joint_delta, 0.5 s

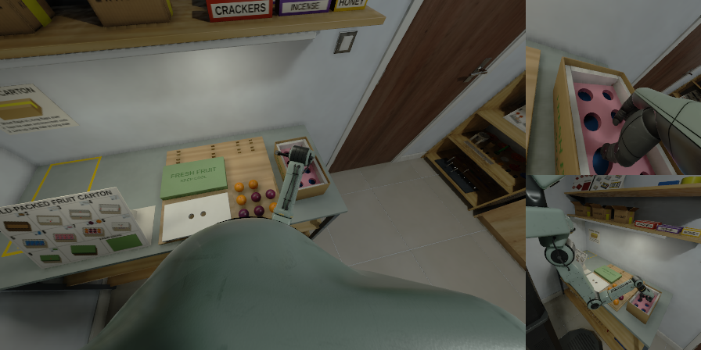R joints 30 15 102 -8 -80 12, 582 -306 67, 0 0 -100, 72 -69 0, 24, tips 20 26 149, 20 84 150, 8 54 76, -13 51 67. Torso joints 626. Base. Head -12 57. Camera 98 -14 812, 53 -11 -84, -20 -98 0

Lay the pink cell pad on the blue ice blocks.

R500495489499517503486t500501500i500499499m500500500r500500500 B500500500 E499500
